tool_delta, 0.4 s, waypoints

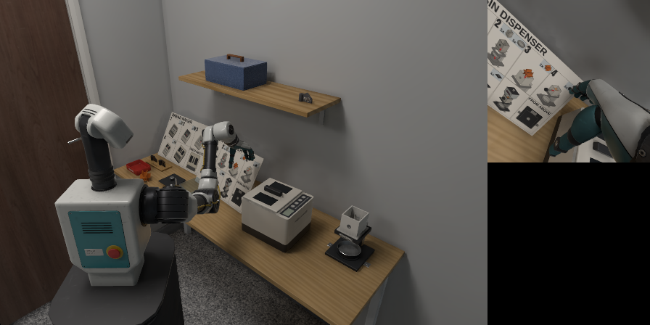R -24 759 1411, 1 100 0, 68 0 73, 96, tips 15 -12 123, 21 105 124, 4 106 125, -13 107 122, -27 101 104. Base. Camera 1804, 0 48 88, 100 0 0

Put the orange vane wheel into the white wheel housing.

R499500500t500499500i500500500m500500500r500500500l499503499 B586567505
